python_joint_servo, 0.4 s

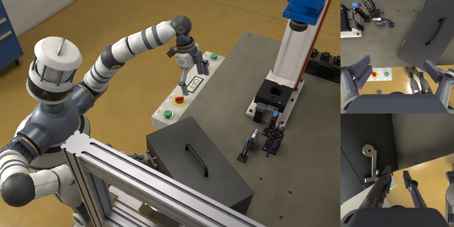R joints 142 26 55 128 -111 -18 154, 350 58 60, 25 67 -70, -46 -55 -70, 30. L joints 163 -10 -53 48 43 -100 -30, 467 299 351, 29 -1 -96, -4 -100 0, 120. Torso joints 417. Camera 826 -497 1138, -34 58 -74, 86 50 0
right.servo_j([2.478, 0.460, 0.957, 2.235, -1.938, -0.310, 2.695])
right.gripper.move(0.030)
left.servo_j([2.839, -0.168, -0.925, 0.830, 0.749, -1.746, -0.528])
left.gripper.move(0.120)
torso.move(0.417)

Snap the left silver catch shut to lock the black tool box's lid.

right.servo_j([2.551, 0.404, 0.980, 2.201, -1.754, -0.296, 2.614])
left.servo_j([2.831, -0.167, -0.923, 0.831, 0.749, -1.743, -0.529])
torso.move(0.418)
